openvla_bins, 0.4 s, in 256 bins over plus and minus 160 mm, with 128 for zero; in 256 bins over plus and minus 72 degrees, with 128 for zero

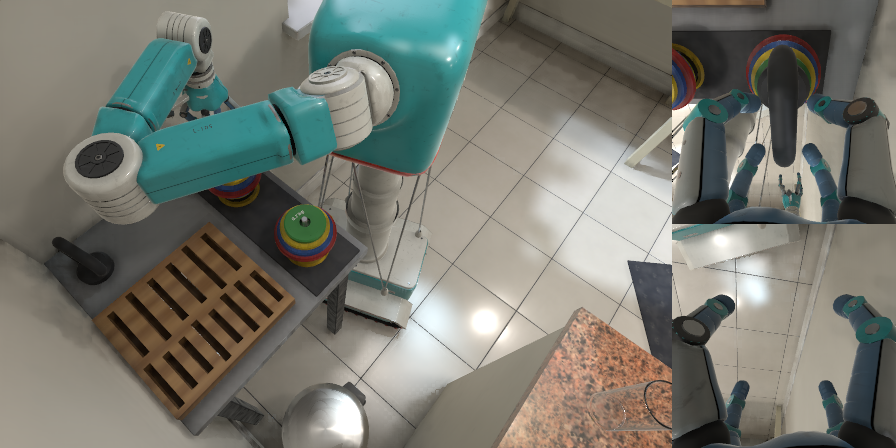R 90 -447 1376, -2 47 88, -22 -86 45, 109, tips 0 -61 123, 61 0 123, 0 62 124, -61 0 123. L -254 -210 868, -2 47 88, -100 4 -5, 58, tips 0 36 123, 36 0 123, 0 -35 123, -35 0 123. Base. Camera 1670, 2 -47 -88

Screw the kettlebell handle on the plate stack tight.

128 128 128 128 128 128 221 128 128 128 128 128 128 128 128 128 128 128 128 128 133 135 128 128 128 118 128 128 128 128 128 128 128 128 128 128 128 128 128 128 128
